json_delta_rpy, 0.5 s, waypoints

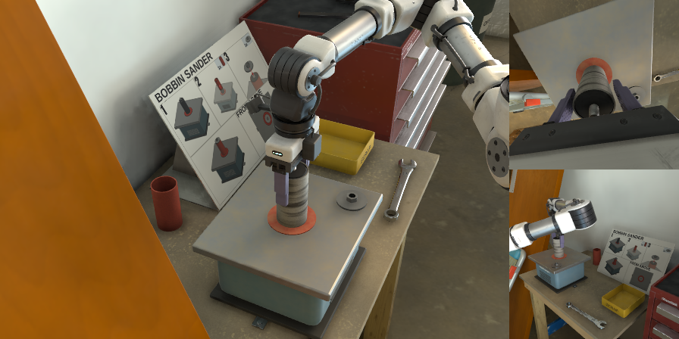R 590 103 227, 0 0 -100, 0 -100 0, 68. Base. Camera 250 823 877, 40 -69 -61, -88 -48 -3

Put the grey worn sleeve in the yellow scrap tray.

{"arm": {"position": {"x": -0.1, "y": 0.0, "z": 0.4}, "grip": 0.50}, "base": {"forward": -0.1, "left": 0.1, "turn_left": 0.0}}
